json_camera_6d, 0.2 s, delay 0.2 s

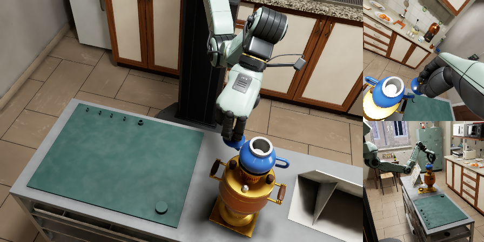R 134 28 828, -6 69 72, -50 61 -62, 5, tips 20 39 149, 31 63 150, 8 64 149, -13 52 68. Base. Camera 1093, 4 -64 -77
{"arm": {"position": [0.134, 0.028, 0.828], "rotation": [0.865, 0.398, -0.306, -0.499, 0.608, -0.617], "gripper": 0.005, "thumb": [0.020, 0.039, 0.149], "index": [0.031, 0.063, 0.150], "middle": [0.008, 0.064, 0.149], "ring": [-0.013, 0.052, 0.068]}, "base": [0.000, 0.000, 0.000]}

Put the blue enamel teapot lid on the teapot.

{"arm": {"position": [0.191, 0.029, 0.825], "rotation": [0.857, 0.410, -0.314, -0.512, 0.603, -0.612], "gripper": 0.000, "thumb": [0.022, 0.047, 0.147], "index": [0.029, 0.055, 0.147], "middle": [0.008, 0.062, 0.148], "ring": [-0.013, 0.052, 0.067]}, "base": [0.000, 0.000, 0.000]}
